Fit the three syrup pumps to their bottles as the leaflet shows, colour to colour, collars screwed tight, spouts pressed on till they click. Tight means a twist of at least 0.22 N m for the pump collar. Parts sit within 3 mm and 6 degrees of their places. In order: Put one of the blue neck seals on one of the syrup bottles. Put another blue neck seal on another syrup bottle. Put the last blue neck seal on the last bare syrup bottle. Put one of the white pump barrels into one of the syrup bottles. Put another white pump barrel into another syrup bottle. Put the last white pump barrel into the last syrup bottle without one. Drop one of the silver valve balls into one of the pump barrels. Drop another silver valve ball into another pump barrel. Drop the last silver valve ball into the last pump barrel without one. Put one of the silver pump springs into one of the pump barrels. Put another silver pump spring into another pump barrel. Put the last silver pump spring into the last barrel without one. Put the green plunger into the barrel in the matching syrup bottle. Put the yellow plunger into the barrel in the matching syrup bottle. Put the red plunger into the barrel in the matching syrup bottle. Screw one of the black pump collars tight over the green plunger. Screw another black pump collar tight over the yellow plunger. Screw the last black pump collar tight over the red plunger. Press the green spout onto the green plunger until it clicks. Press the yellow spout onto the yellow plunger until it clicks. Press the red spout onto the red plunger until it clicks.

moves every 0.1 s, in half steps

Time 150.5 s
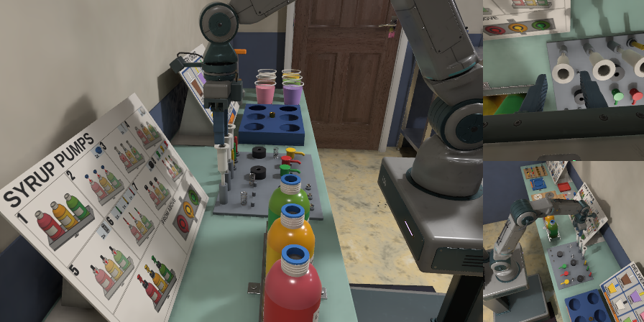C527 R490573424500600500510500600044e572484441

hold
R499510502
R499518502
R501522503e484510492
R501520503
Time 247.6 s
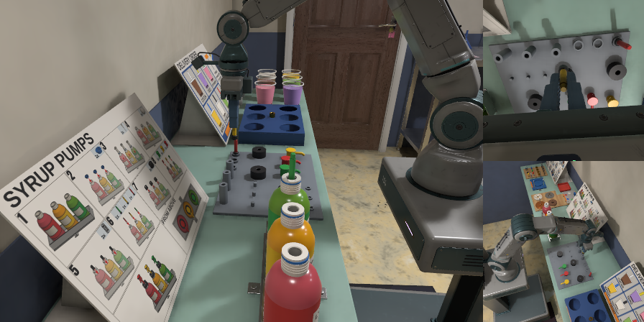C527 R496577455500600500510500600009e576485461

R524446405e528470445
R528458396
R529468394
R528470392
R528474392
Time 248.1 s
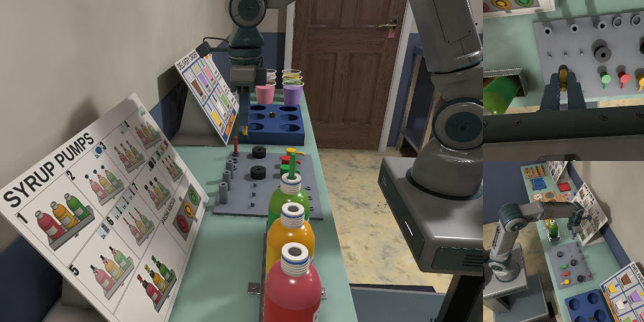C527 R503566427500600501510499600009e584479450

R527474394498500499500
R528472392
R529472390
R528472392
R527472394
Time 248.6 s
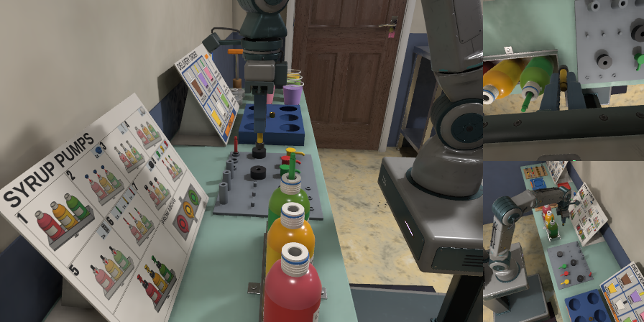C527 R510559399500600500510500600009e587476440

R528472392
R528472392
R527472394e459518461
R528474396
R527484404
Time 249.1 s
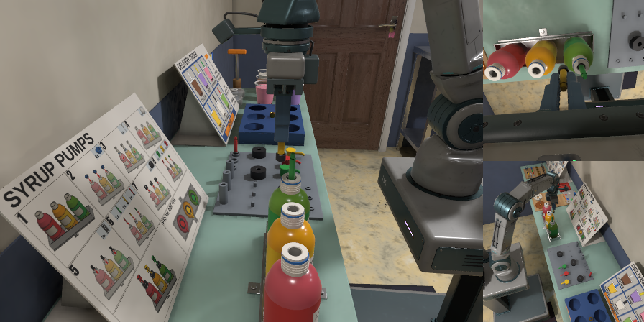C527 R516552371500600500510500600009e585477433

R524498414
R518524438
R511546461
R506552483
R503544495
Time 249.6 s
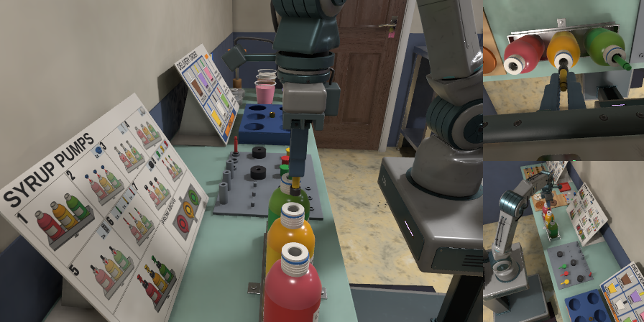C527 R520559358500600500510500600009e579480427

R501526503
hold
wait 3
R500502504
R499506506
R499510506
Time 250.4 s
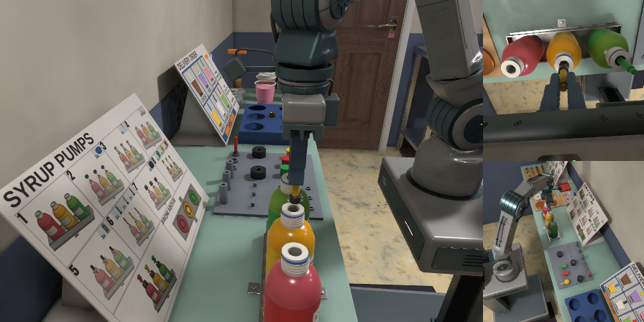C527 R520561358500600500510500600009e578480427

R499510506
R500510504
R502512505
R502512505
R500512504
